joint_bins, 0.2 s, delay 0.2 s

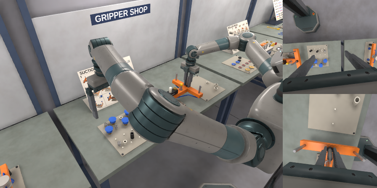R joints 108 41 -113 97 -78 78 147, 632 -255 110, 0 0 -100, -100 9 0, 25. L joints -23 132 31 87 128 -92 18, 544 471 376, 0 0 -100, 0 100 0, 128. Torso joints 679. Base. Camera 9 785 887, 59 -55 -59, -69 -73 -2

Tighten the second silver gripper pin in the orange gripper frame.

127 129 132 128 127 132 44 80 128 129 128 126 129 127 127 255 125 128 128 128
